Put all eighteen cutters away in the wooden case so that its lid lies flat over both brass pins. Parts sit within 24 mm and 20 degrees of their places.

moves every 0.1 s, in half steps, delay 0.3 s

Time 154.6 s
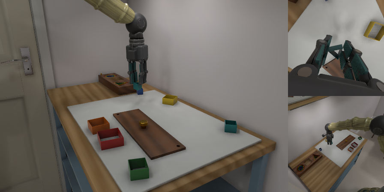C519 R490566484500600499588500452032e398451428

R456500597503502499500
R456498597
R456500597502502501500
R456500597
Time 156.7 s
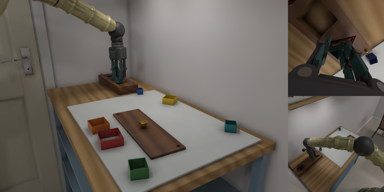C519 R464574540500600499586500448032e384470462

hold
hold
R499500502500500500540
R499498502500500500540
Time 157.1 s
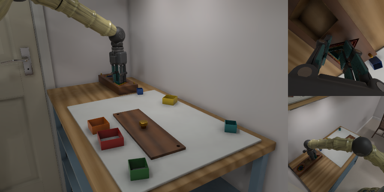C519 R464579540500600500586500448032e385471463

R500498500500500500540
R500498500500500500529
hold
hold
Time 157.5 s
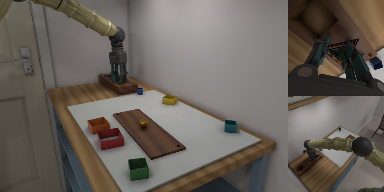C519 R464579540500600500586500448051e385471463

R499488494
R500464486
R501456461501504498500
R503468424500508500500
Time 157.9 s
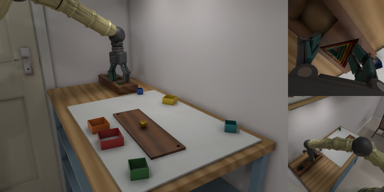C519 R464579540500600500586500448080e385471463

R504486399500512500500e483448452
R507496391500514500500e483452452
R504498392500514500500e488456452
R504498392499516502500
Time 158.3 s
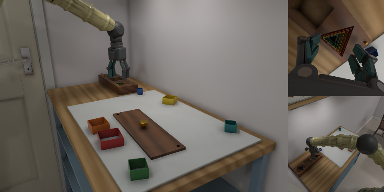C519 R464572531500600500584500446080e383464457

R504498392497516501500
R506500393498516499500
R505500394498516499500
R504498392499514502500
